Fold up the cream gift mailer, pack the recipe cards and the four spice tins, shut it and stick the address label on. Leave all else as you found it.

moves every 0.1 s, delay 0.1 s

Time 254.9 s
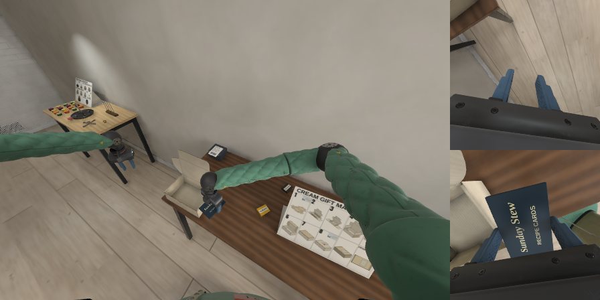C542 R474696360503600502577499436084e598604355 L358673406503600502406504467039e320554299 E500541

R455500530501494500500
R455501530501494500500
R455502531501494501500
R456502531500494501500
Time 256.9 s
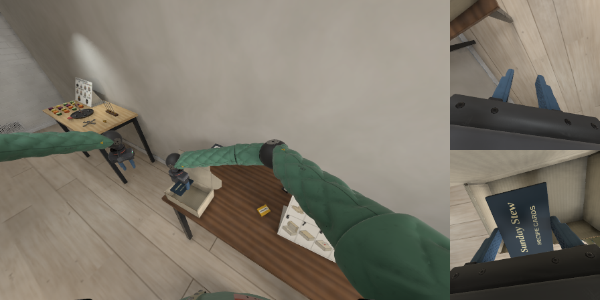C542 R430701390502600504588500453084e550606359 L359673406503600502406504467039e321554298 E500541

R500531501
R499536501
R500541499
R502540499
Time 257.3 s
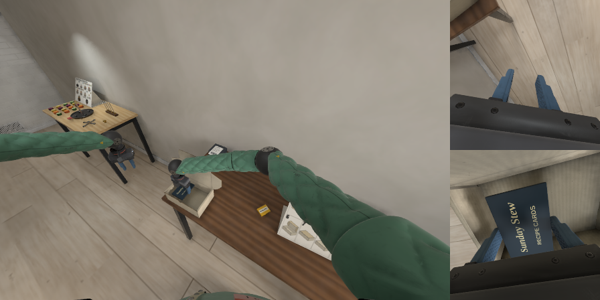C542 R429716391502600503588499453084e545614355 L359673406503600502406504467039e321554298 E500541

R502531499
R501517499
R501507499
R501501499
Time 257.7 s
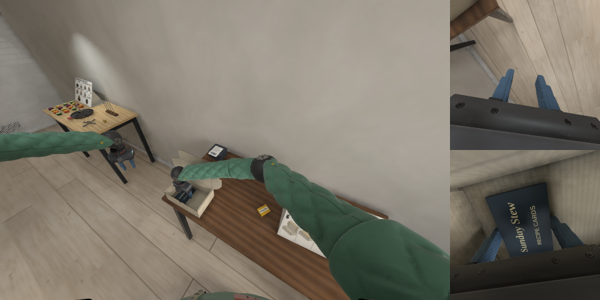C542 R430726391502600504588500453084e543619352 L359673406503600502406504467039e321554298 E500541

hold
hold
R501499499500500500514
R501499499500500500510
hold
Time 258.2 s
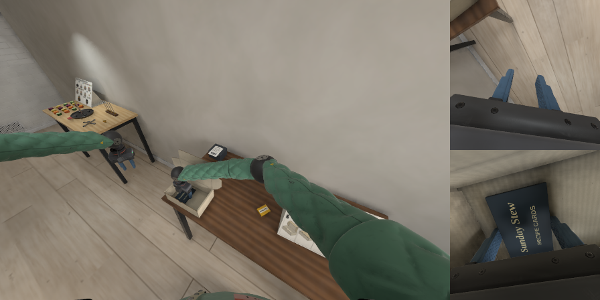C542 R430727391502600503588499453093e542619352 L359673406503600502406504467039e321554298 E500541

hold
hold
hold
R501484498
R500469498
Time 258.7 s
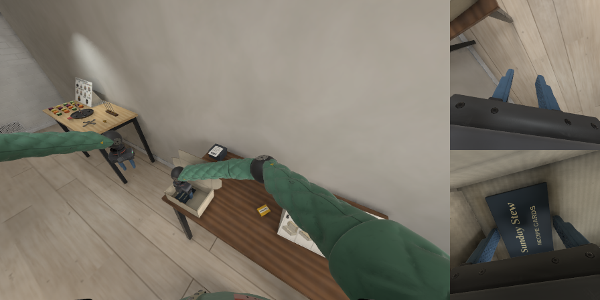C542 R430725391502600503588499453094e543618353 L359673406503600502406504467039e321554298 E500541

R500455498
R502449496
R507447492
R515453486500501500497
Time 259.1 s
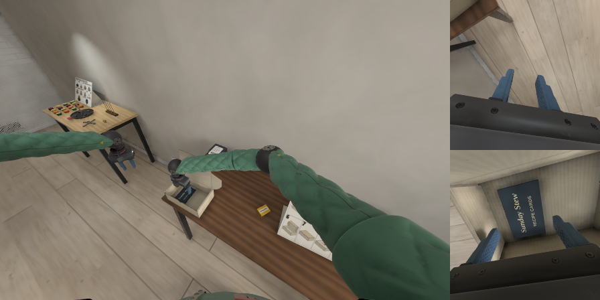C542 R431704389502600504588500453094e551607359 L359673406503600502406504467039e321554298 E500541

R528468480501504500500
R541481476501506499505
R546493474501506499500
R548497474501506498500
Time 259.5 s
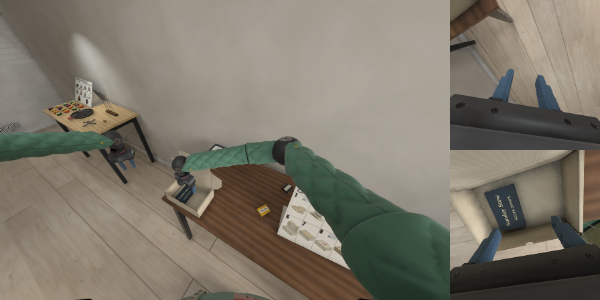C542 R445695381503600506585501447089e568601361 L359673406503600502406504467039e321554298 E500541

R550499473501507498500
R549499472501507498496
R548499472501507499500
R549500472501507499500
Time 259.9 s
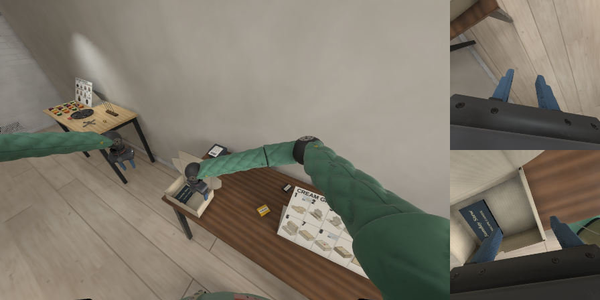C542 R465695370506600508579500439085e587600359 L359673406503600502406504467039e321554298 E500541

R549500473501507498500
R549499474501507498497
R550500480501507498500
R554504485501508498500
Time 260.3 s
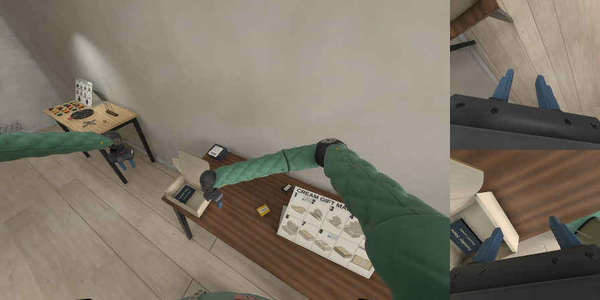C542 R486695360509599509572500431082e606600354 L359673406503600502406504467039e320554299 E500541

R554506493501509498500
R554507498501510498500
R554508502502510498500
R554508503502509498500
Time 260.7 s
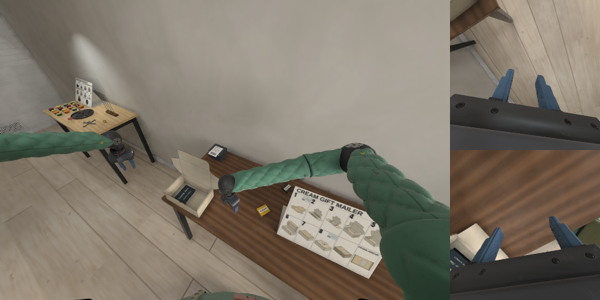C542 R508699359512599510562500421082e625599345 L358673406503600502406504467039e320555299 E500541

R555508504501509497500e534493481
R553507504501509497500e531493481
R552509504501509498500e530495480
R553513503501509498500e529497479
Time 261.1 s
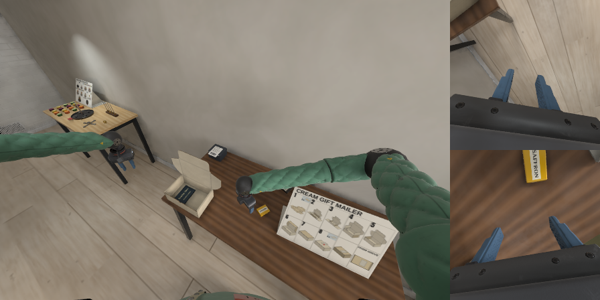C542 R531704362517598509551499414082e640597335 L358673407503600502406504467039e320555299 E500541

R549520505501507499500
R542527506501503499500
R532536505
R522541502
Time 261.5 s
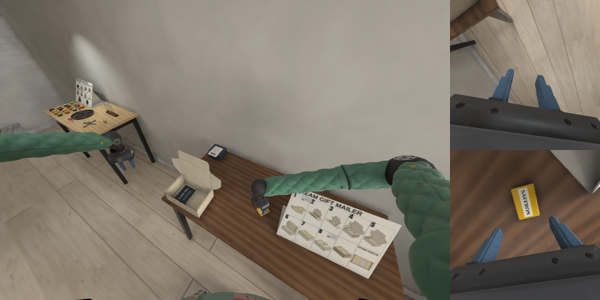C542 R549715365519598509545499411082e649598327 L358673407503600502406504467039e320555299 E500541

R511535500
R503523499e490512504
R501511499
hold
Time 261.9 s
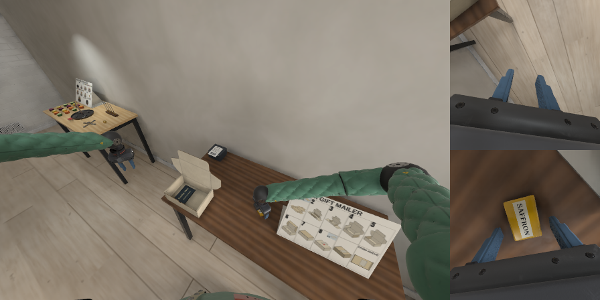C542 R552727365519598509545499411082e647603327 L358673407503600502406504467039e320555299 E500541

R501499499
hold
R501499499500501500494
hold
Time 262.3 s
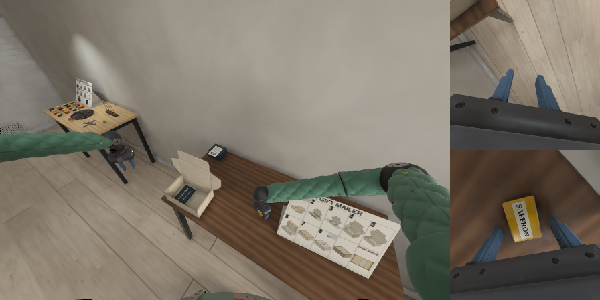C542 R552727365519598509545499410082e647603327 L358673407503600502406504467039e320555299 E500541

hold
R500499499500500500494
hold
R501499499500500500494
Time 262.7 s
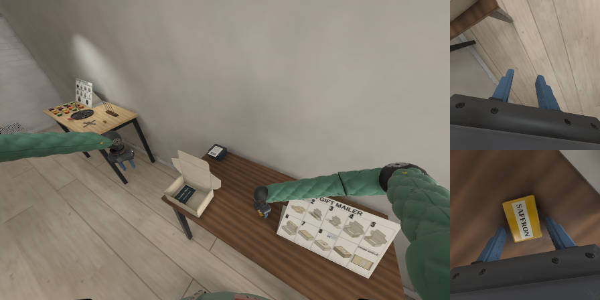C542 R552727365519598509544499410070e647603327 L358673407503600502406504467039e320555299 E500541

hold
R501499499500500501494
hold
R501499499501500500494
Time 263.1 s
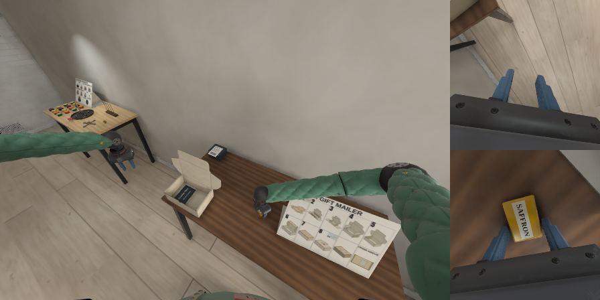C542 R552727365519598509544499410058e647603326 L358673407503600502406504467039e320555299 E500541

hold
R501499499500500500494
hold
R501499499500500500494
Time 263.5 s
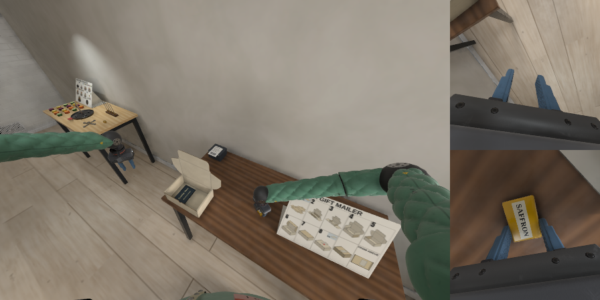C542 R552727365519598509544500410049e647603326 L358673407503600502406504467039e320555299 E500541

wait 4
R501484499
R499470498
R488460496500498500500
R476460492500497500500e490487515
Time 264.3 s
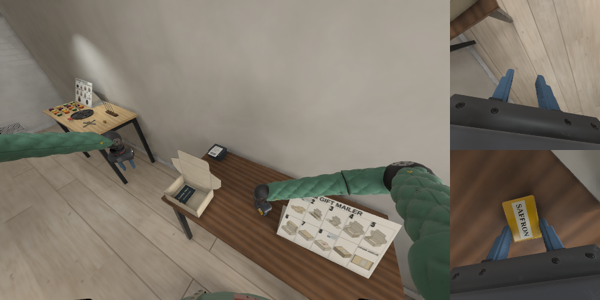C542 R551719365519598509544500410049e649599326 L358673407503600502406504467039e320555299 E500541

R463462490500496500500
R456469489500495500500
R451475491500493500500
R450480495500492500500
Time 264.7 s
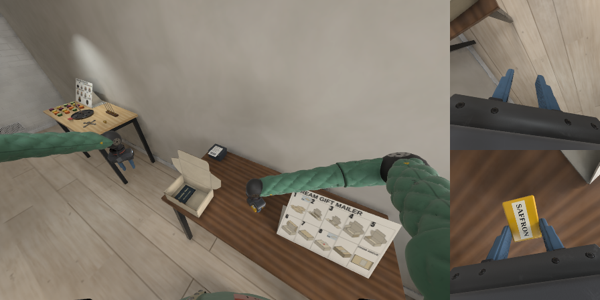C542 R534704361518598511551500414049e640597335 L358673407503600502406504467039e320555299 E500541

R448486498500490500500e455502531
R447490500500489500500
R447493502500489500500
R445495502500488500500
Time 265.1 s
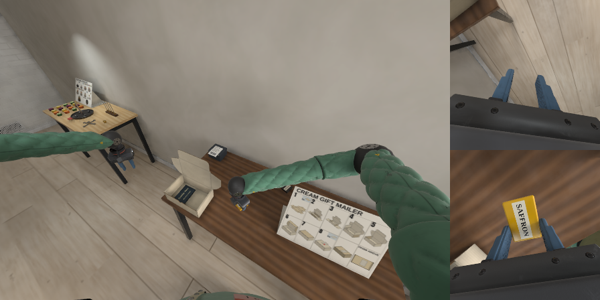C542 R511699360517598513563500422049e622598347 L358673407503600502406504467039e320555299 E500541

R445495504500488500500
R447493508500489501500
R449495514500491501500
R452498520501493500500
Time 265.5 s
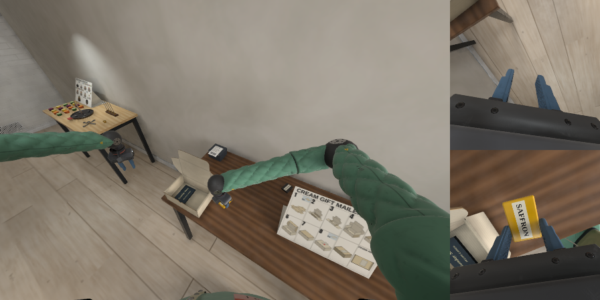C542 R488697362514598515575499434049e602599356 L358673406503600502406504467039e320554298 E500541

R453499525501494500500
R454498528500494501500
R454498528500494501500
R453498528501494501500
